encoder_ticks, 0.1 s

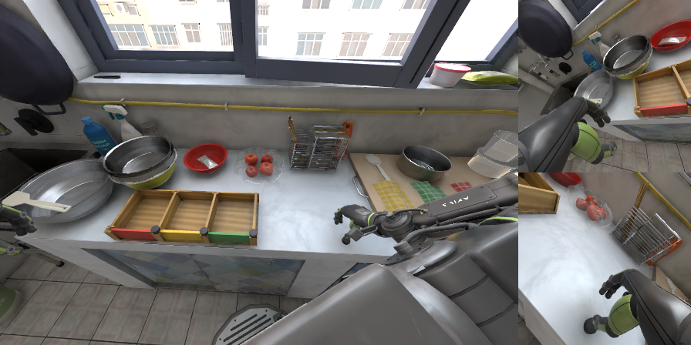R joints 10 111 -76 135 -22 -36 125, 234 -426 46, 1 0 -100, 97 -22 1, 37, tips 15 21 125, 24 73 125, 6 74 126, -10 40 66, -21 39 59. L joints 104 82 -98 116 71 -65 40, 463 372 243, 0 0 -100, -100 -3 0, 34, tips 15 -22 125, 24 -71 126, 6 -71 126, -10 -40 66, -21 -39 60. Torso joints 422. Base. Head -25 45. Camera 94 -34 614, 64 -30 -71, -42 -91 0
2165,3313,1181,3589,1798,1640,3475,37,15,21,125,24,73,125,6,74,126,-10,40,66,-21,39,59,3231,2977,936,3364,2861,1311,2504,34,15,-22,125,24,-71,126,6,-71,126,-10,-40,66,-21,-39,60,422,0,0,2048,1765,2560

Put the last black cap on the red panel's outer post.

2184,3318,1109,3598,1714,1622,3525,37,15,20,125,24,73,126,6,74,125,-10,40,65,-22,40,58,3231,2977,936,3364,2860,1311,2504,34,15,-22,125,24,-70,126,6,-71,126,-10,-40,66,-21,-39,60,422,0,0,2048,1765,2560
